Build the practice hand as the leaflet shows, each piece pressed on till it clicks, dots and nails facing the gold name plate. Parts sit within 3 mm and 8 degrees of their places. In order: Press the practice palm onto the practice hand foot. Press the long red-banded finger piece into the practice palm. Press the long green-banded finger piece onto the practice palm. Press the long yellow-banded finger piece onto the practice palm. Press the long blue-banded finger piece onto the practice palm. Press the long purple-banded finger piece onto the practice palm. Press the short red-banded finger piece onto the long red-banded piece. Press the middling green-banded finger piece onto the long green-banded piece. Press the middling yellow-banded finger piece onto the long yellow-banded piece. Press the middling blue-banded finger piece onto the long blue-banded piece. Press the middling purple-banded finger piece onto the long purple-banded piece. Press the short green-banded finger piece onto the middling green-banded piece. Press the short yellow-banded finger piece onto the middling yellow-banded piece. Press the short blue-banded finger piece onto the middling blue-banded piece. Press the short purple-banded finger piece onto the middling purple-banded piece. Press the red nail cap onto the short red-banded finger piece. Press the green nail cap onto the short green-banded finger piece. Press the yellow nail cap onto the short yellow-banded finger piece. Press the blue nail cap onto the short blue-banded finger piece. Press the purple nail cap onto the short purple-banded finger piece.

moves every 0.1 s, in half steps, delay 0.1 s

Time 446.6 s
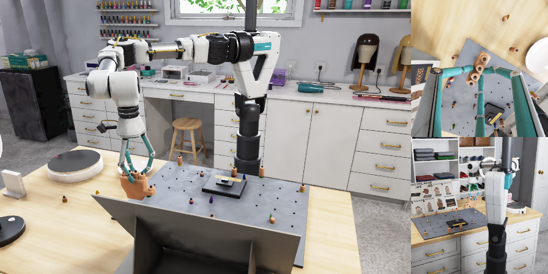C524 R442623459500600500534500594020t500476698i510509697m492510697e421539545

R523488511i494486496m507481494
R550478521
R584474533i496486497m507481495
R610474544
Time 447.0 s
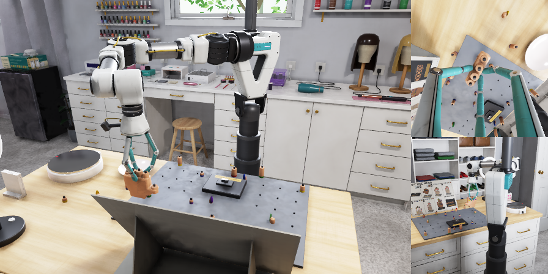C524 R448621461500600500534500594020t500475699i510508696m491508697e421538546

R629478550i497486497m506481495
R638482555
R640484556i497487497m504481495
R640486556
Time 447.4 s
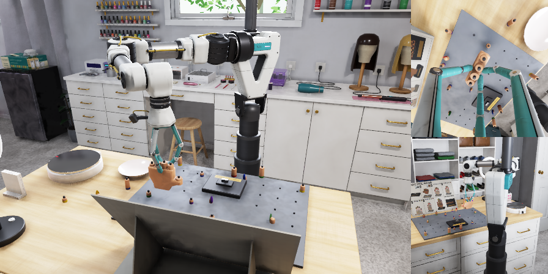C524 R470618469500600500534500594020t500474699i510507697m491508697e422538544

R640488556i498486497
R641490556
R641494556t500523493i499486497m504482495
R640496556
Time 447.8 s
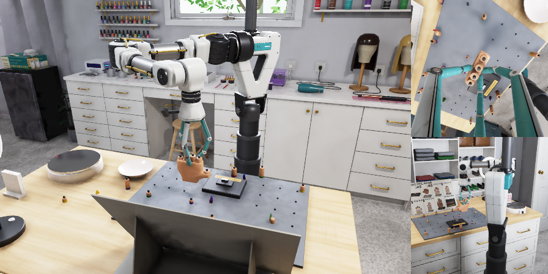C524 R489617476500600500534500594020t500474699i510507697m491507697e424540538

R634502553500498500500
R624506550e545516428
R598516540e537510445
R564524528
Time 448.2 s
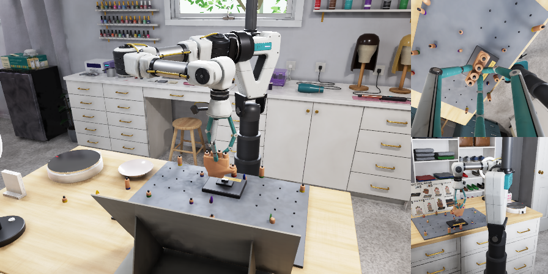C524 R513618485499600500534501594020t500474699i510507697m491507697e433544523

R532524516
R514516509
R505506504501500498500
hold
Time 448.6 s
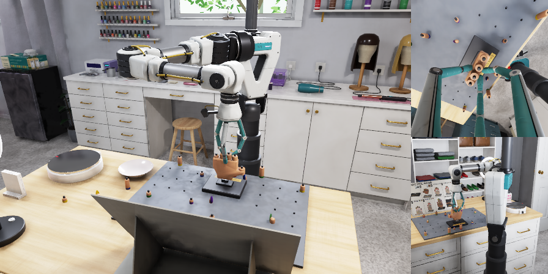C524 R517622487500600500534500594020t500474699i511507697m491507697e436545520

R501498503
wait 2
R503500504497504501500
R502502505495508502500
R502506505
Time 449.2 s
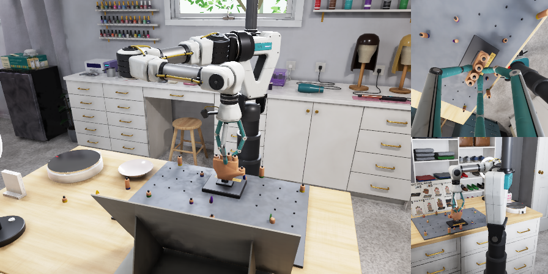C524 R517622487500600500535500594020t500474699i511507697m491507697e435545520

R503510504
R503512504
R503514504
Ri500486497
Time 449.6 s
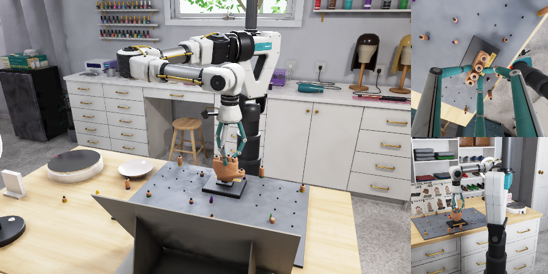C524 R517624487499600498537502593020t500474699i511507697m491507697e436545520

hold
hold
R501498503
hold
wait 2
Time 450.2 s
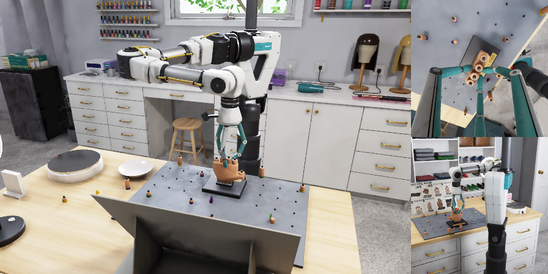C524 R517626487499600498537502593021t500474699i511507697m491507697e436545520

R501500503t500526492i498485497m505481495
R501504503t500527491i497485496m506480494
R501508503
R501510503i497484497
R501510503
Rt500529490i496483496m507479493
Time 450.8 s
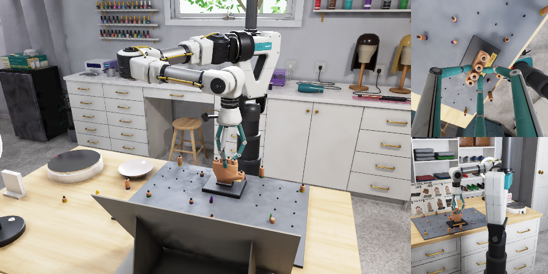C524 R517626487499600498537502593020t500474699i511507697m492507697e436545520

Rm507478493
Ri496482495
Rt500530490
hold
R501506503t500516495i497492498m505491497
R501502503t500499500i500500501m500500501
R501498503i501500500m499500500
Rt500499500i502500500m498500500
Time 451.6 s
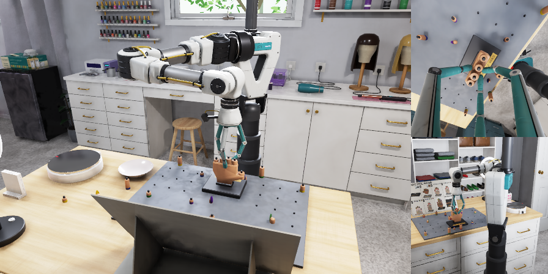C524 R517626487499600498537502593022t500472698i511507697m492508697e436545520

Rt500499500i503500500m497500500
R501496503t500498500i503501500m497501500
R501486503t500491501i515507502m484507502
R503466504t500487501i522511502m474511502
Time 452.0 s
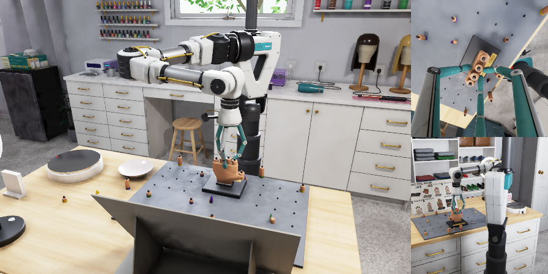C524 R517626487499600498537502593028t500470698i514509697m489510697e436545520

R504440506500496500500t500491501i516509502m481508502
R505414509500488500500t500498500i506504501m492503501
R509410522502470501500t500505500i497499501m503498501
R518426542502450501500m504498500
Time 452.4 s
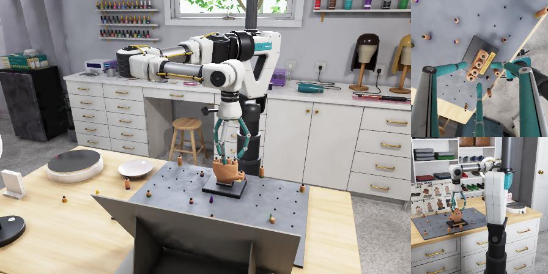C524 R517619487499600498535502594065t500459700i532519699m467519699e435544521

R524464560502432501500t500509500i493496500m508496500
R530506572502418501500t500512500i495497500m505497500
R529544574502410501500t500511500i495497500m504497500
R528570567502408501500t500505500i495497500m504497500
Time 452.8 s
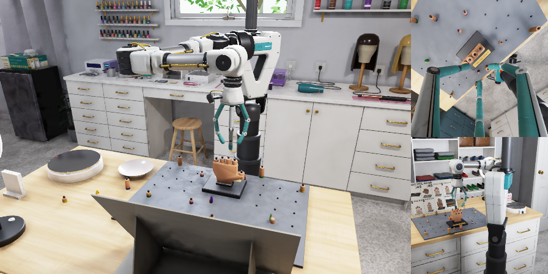C524 R521612496500600498496501600044t500473699i525515700m475514700e436544519

R522584555502410501500t500502499i495497499m505497499
R518594542502414501500t500510497i486492496m514492496e504516495
R512592530503428499500t500502500i497498500m502499500
R508580520501452498500t500497501i503502501m497502501
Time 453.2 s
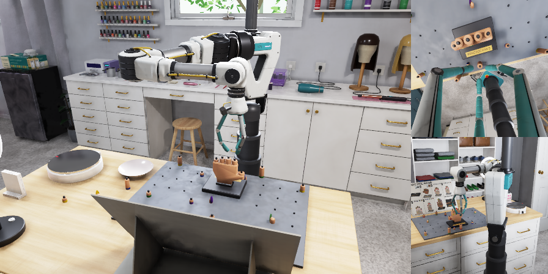C524 R524626504499600499448500586022t500482698i514508697m485508697e438547517

R504560511501474498500m494504502
R501536507
R501518503
R501506503
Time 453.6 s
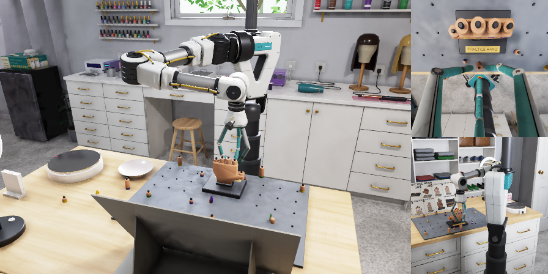C524 R525635506500600500435500576034t500476699i520512699m480512699e439549517

hold
hold
hold
R502508501
R500520500
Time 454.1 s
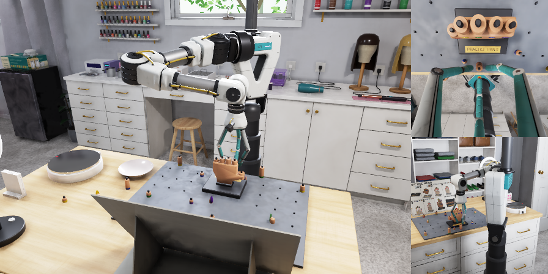C524 R525637506500600500435500576034t500476699i520512699m480512699e439549517

R500532500
R502534501t500502500i498499500m502499500
R501530503t500507500i496498500m504498500
R501522503t500504500i496498500
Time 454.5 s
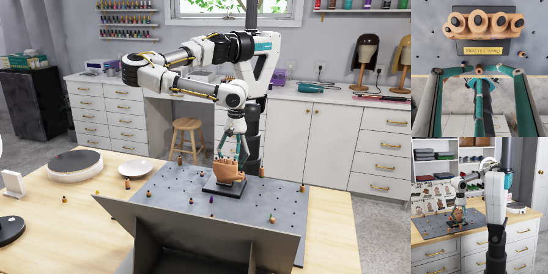C524 R525642505500600500435500576030t500479699i518511699m481511699e439551517

Rt500504500i496498500m504498500
Rt500504500i496498500m504498500
Rt500499500i500499500m500499500
Rt500504499i494496498m506496498
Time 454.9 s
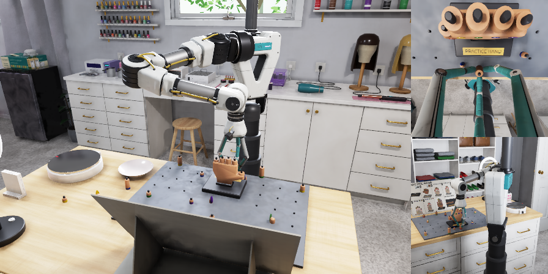C524 R525644506500600500435500576020t500484699i514509699m486509699e439551517

R501494503t500502500i499499500m501499500
R503488504t500503501i497498501m503499501
R503476504t500501499i498499499m503499499
R503462504t500505498i491495497m508495497
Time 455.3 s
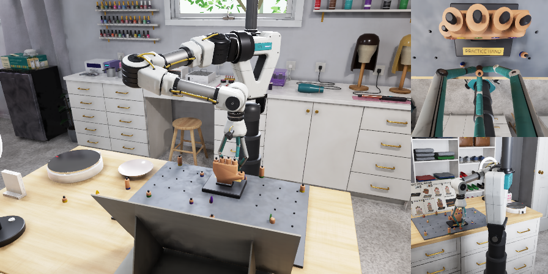C524 R525643506500600500435500576018t500484700i513508700m487508700e439551517

R501448503t500509496i487493494m513492494
R501440503m512493495
R501454503
Ri489494496
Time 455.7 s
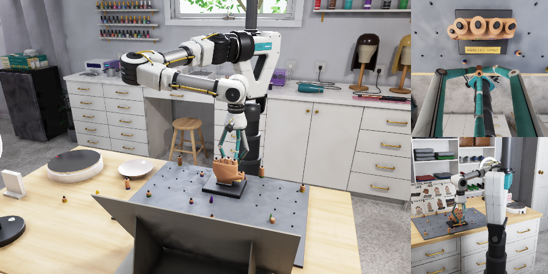C524 R525634506500600500435500576015t500485698i511507698m488507698e438549518

hold
Rm511493496
hold
hold
R502472501500498500500
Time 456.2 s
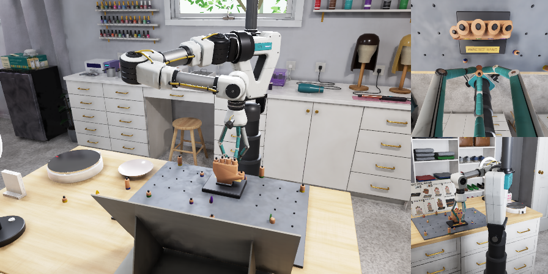C524 R525633506500600500435500576015t500485698i512507698m488507699e438548518

R503448499500492500500
R504418491500480500500
R505402480499468502500
R507398461499460502500
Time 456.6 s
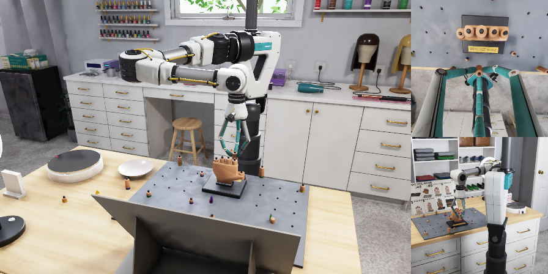C524 R525625505500600500431500572015t500485698i512507698m488507699e438547518

R512406442500456500500
R516432421500454500500e519484478
R520462407500454500500e527488471
R519504405499456502500e530500470
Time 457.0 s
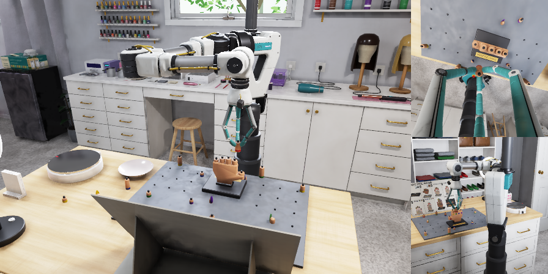C524 R527611494500600500415500553015t500485698i511507698m488507699e440544515

R516536415500462500500
R511554441498474499500m511492496
R505558467498486499500
R503544488
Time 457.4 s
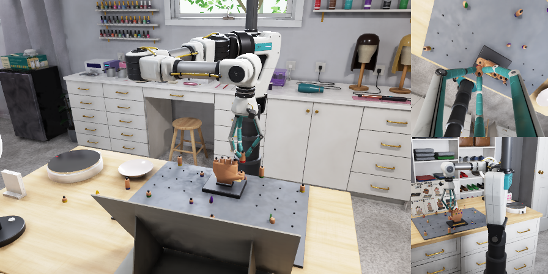C524 R529617481500600501406500535015t500485698i511507698m488507699e445545510

R503526499
hold
hold
R501498503
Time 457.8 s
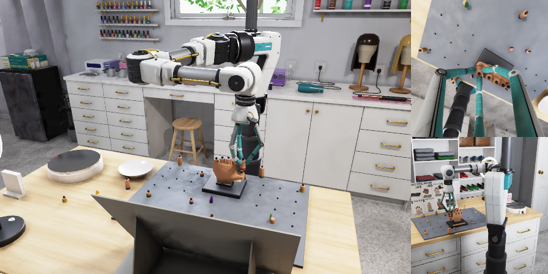C524 R529622480500600500406500534015t500485698i511507698m488507699e446547510

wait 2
R499502502501500503500
R496506503503500504500
R496510503
R499512502503500504500
